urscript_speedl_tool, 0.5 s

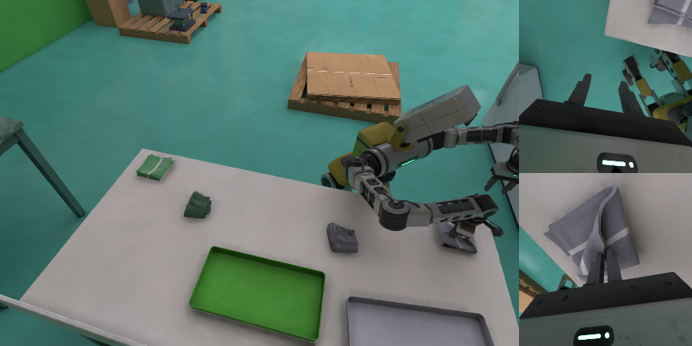R 733 985 588, 6 99 10, -51 12 -85, 8. L 934 910 742, 0 100 0, -96 0 29, 50. Base. Camera 1822, 0 74 68, 100 0 0

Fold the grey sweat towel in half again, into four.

speedl(in_tool([-0.001, -0.017, 0.000, 0.00, 0.00, 0.01]), a=5) # right
rq_move(254) # right
speedl(in_tool([0.000, 0.000, 0.000, 0.00, 0.00, 0.00]), a=5) # left
rq_move(138) # left
set_base([0.000, 0.000, 0.000])
